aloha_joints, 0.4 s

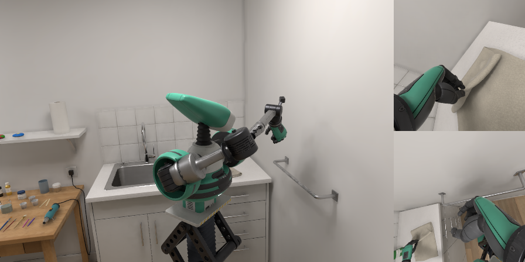R joints 121 -16 -78 75 -59 62 -83, 179 351 1311, -71 45 -54, 70 39 -60, 21, tips 15 22 124, 15 72 125, 6 44 74, -10 40 66, -22 39 60. L joints -37 3 136 79 76 -82 -84, -342 629 984, -8 42 -90, -65 -71 -27, 0, tips 15 -39 125, 21 -54 127, 2 -49 126, -13 -47 122, -28 -49 109. Torso joints 346. Camera 705 -942 1689, -59 77 -24, 80 60 -5
[-0.645, 0.050, 2.366, 1.379, 1.322, -1.427, -1.467, 0.00, 0.015, -0.039, 0.125, 0.021, -0.054, 0.127, 0.002, -0.049, 0.126, -0.013, -0.047, 0.122, -0.028, -0.049, 0.109, 2.109, -0.286, -1.368, 1.317, -1.026, 1.079, -1.452, 0.22, 0.015, 0.022, 0.124, 0.015, 0.072, 0.125, 0.006, 0.044, 0.074, -0.010, 0.040, 0.066, -0.022, 0.039, 0.060, 0.346]

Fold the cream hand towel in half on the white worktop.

[-0.648, 0.040, 2.371, 1.379, 1.329, -1.435, -1.472, 0.00, 0.021, -0.081, 0.100, 0.018, -0.028, 0.114, 0.006, -0.035, 0.118, -0.013, -0.047, 0.122, -0.028, -0.049, 0.109, 2.109, -0.287, -1.368, 1.316, -1.026, 1.079, -1.451, 0.22, 0.015, 0.022, 0.124, 0.015, 0.072, 0.125, 0.006, 0.044, 0.074, -0.010, 0.040, 0.065, -0.021, 0.039, 0.060, 0.346]
